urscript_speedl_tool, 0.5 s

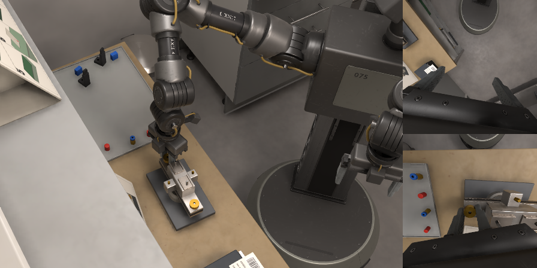R -24 1412 901, 1 100 1, 70 0 -72, 26. L 435 1160 680, 0 100 0, 97 0 -25, 110. Base. Camera 1502, 4 82 57, 100 -5 0

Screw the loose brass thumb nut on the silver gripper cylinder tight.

speedl(in_tool([-0.002, 0.003, 0.000, 0.01, 0.01, -1.43]), a=5) # right
rq_move(160) # right
speedl(in_tool([0.000, 0.000, 0.000, 0.00, 0.00, 0.00]), a=5) # left
rq_move(0) # left
set_base([0.000, 0.000, 0.000])
